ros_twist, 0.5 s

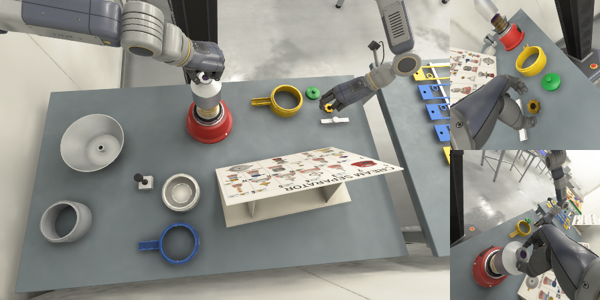R 282 -74 270, 0 0 -100, -12 99 0, 19, tips 14 22 124, 15 67 126, 6 45 63, -10 43 56, -22 42 51. L 381 360 48, 0 0 -100, 14 99 0, 61, tips 15 -9 125, 24 -85 126, 6 -85 125, -10 -40 66, -22 -39 60. Base. Camera 655 -171 791, -30 13 -94, 34 94 2

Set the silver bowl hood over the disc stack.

right_twist: {linear: {x: 0.000, y: 0.000, z: -0.130}, angular: {x: 0.00, y: 0.00, z: 0.00}}
right_gripper: {position: 0.004}
right_thumb: {thumb_x: 0.000, thumb_y: 0.000, thumb_z: 0.000}
right_index: {index_x: 0.000, index_y: 0.000, index_z: 0.000}
right_middle: {middle_x: 0.000, middle_y: 0.000, middle_z: 0.000}
right_ring: {ring_x: 0.000, ring_y: 0.000, ring_z: 0.000}
right_little: {little_x: 0.000, little_y: 0.000, little_z: 0.000}
left_twist: {linear: {x: 0.000, y: 0.000, z: 0.000}, angular: {x: 0.00, y: 0.00, z: 0.00}}
left_gripper: {position: 0.061}
left_thumb: {thumb_x: 0.000, thumb_y: 0.000, thumb_z: 0.000}
left_index: {index_x: 0.000, index_y: 0.000, index_z: 0.000}
left_middle: {middle_x: 0.000, middle_y: 0.000, middle_z: 0.000}
left_ring: {ring_x: 0.000, ring_y: 0.000, ring_z: 0.000}
left_little: {little_x: 0.000, little_y: 0.000, little_z: 0.000}
cmd_vel: {linear: {x: 0.000, y: 0.000}, angular: {z: 0.000}}
